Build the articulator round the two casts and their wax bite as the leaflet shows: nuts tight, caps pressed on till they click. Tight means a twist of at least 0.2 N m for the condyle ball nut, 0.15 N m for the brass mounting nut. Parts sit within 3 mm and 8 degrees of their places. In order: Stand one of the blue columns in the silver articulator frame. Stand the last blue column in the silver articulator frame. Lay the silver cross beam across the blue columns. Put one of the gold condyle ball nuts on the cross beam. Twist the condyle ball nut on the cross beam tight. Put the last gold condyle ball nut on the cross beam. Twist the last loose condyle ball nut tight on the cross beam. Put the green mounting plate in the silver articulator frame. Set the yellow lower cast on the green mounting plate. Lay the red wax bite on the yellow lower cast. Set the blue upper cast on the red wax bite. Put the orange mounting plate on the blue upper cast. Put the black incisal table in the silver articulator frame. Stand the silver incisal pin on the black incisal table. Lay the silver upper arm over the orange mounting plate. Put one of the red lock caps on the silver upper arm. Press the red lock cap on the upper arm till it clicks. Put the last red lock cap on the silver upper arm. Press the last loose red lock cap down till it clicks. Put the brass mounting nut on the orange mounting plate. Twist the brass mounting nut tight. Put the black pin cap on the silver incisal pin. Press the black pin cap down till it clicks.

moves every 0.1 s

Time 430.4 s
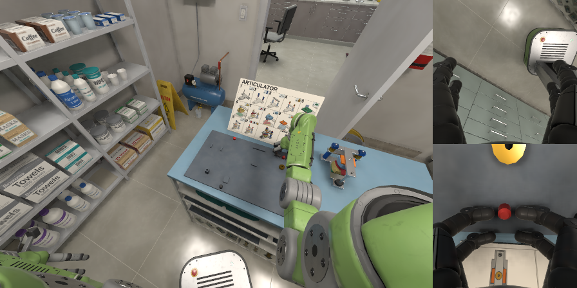C551 R587674372503600509405500532023t519481631i518520631m482520631r482480631e560619294 L376654251500600500599500517126t518574647i518426647m482426647r482574647e445620233 E490550

Rt500502500i500495500m500495500r500505500
Rt500502500i500495500m500495500r500505500
Rt500503500i500495500m500495500r500505500
Rt500503500i500495500m500495500r500505500
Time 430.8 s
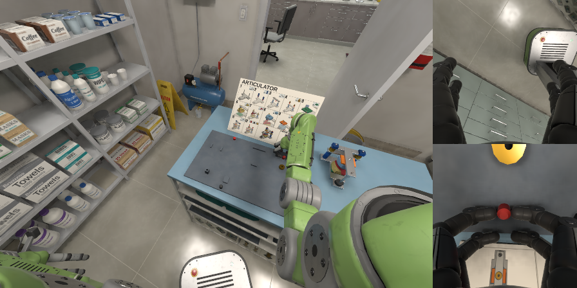C551 R587674372503600509405500532015t519483631i518515631m482515631r482485631e560619294 L376654252500600500599500517126t518574647i518426647m482426647r482574647e445620233 E490550

Rt500504500i500495500m500495500r500505500
Rt500499500i500500499m500495500r500505500
Ri500500499m500495500r500505500
Rm500495500r500505500
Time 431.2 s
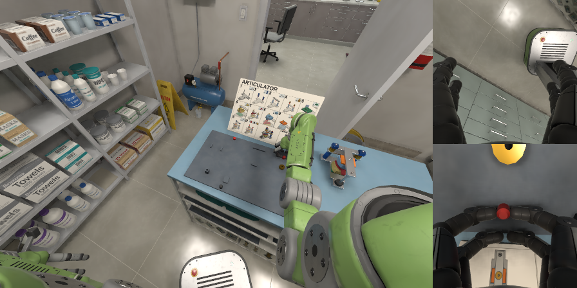C551 R587674372503600509405500532014t519483631i518514631m482509631r482491631e560619294 L376654252500600500599500517126t518574647i518426647m482426647r482574647e445620233 E490550

Rt500502499i500499499m500499499r500501499
Rt500505498i500495498m500497498r500503498
Rt500507497i500492496m500494495r500506495
Rt500507497i500490495m500492495r500508495
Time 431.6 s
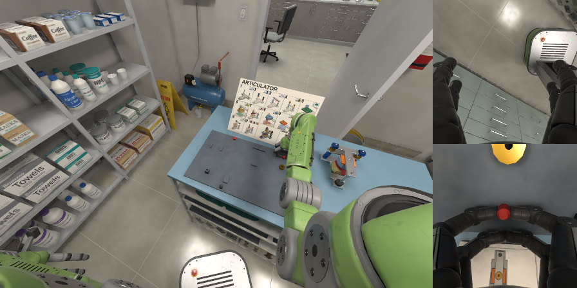C551 R587674372503600509405500532012t519485630i518513630m482506630r482493630e560619294 L376654251500600500599500517126t518574647i518426647m482426647r482574647e445620233 E490550

Ri500490495
Rt500507497i500489495m500492496r500508496
R500495499
R500490499
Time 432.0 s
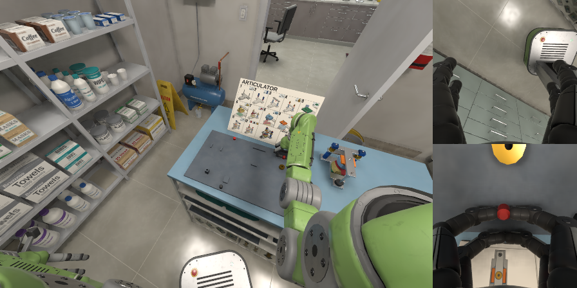C551 R587673372503600509405500532010t519486631i518512630m482506629r482494629e560619294 L376654251500600500599500517126t518574647i518426647m482426647r482574647e445620233 E490550

R500483499
R500478499
R500478499
R500481499
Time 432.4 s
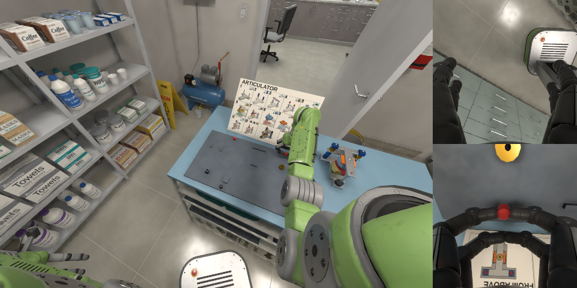C551 R587665372503600509405500532010t519486631i518512630m482506629r482494629e560616294 L376654251500600500599500517126t518574647i518426647m482426647r482574647e445620233 E490550

R499489499
hold
R500499499
hold
R501498499
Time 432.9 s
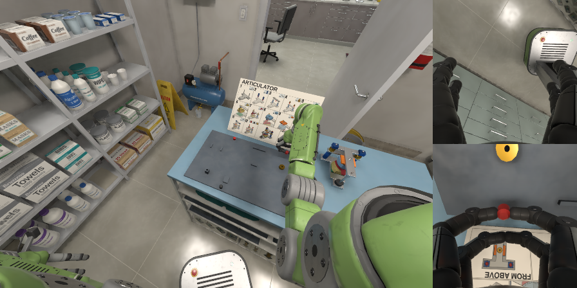C551 R587662372503600509405500532010t519486631i518512630m482506629r482494629e560615295 L376654251500600500599500517126t518574647i518426647m482426647r482574647e445620233 E490550

R505492499
R511484499
R525479499e512483507
R538478500500501500500e519480509
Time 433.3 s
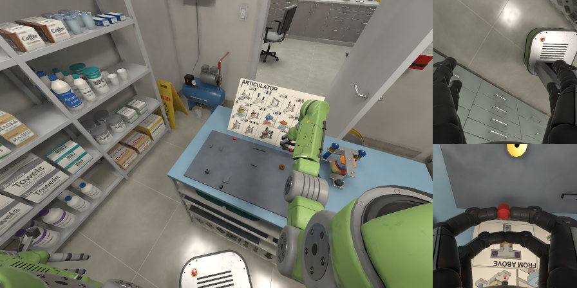C551 R593657372503600509405500532010t519486631i518512630m482506629r482494629e563611296 L376655251500600500599500517126t518574647i518426647m482426647r482574647e446620233 E490550

R545478500500502500500e523480511
R547480500500502500500e525481511
R548480500501502500500e526480510
R547480499e526479510
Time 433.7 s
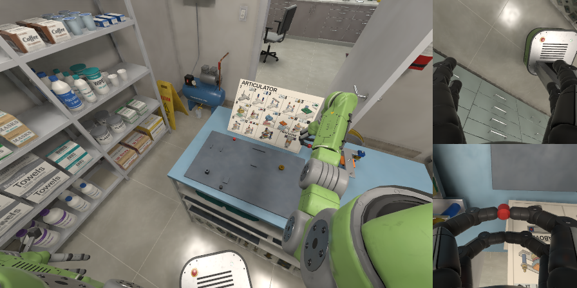C551 R612650372502600509406499535010t519486631i518512630m482506629r482494629e573603301 L376656251500600500599500517126t518574647i518426647m482426647r482574647e445621233 E490550

R547479499501502499500e527477510
R546479499e527476510
R545483499501502499500e528476509
R542488499
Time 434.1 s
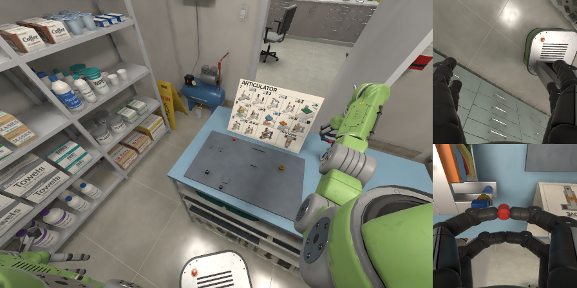C551 R633642372503600509407499537010t519486631i518512630m482506629r482494629e586592306 L376655251500600500599500517126t518574647i518426647m482426647r482574647e445621233 E490550

R527499499
R512508499
R502508500
hold
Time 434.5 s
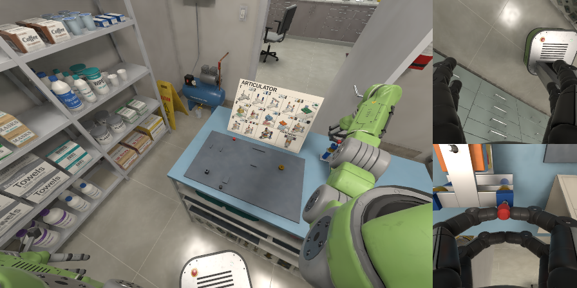C551 R641643372503600509407499538010t519486631i518512630m482506629r482494629e590589307 L376655251500600500599500517126t518574647i518426647m482426647r482574647e445621233 E490550

hold
hold
R498502497
R497505496501501500500
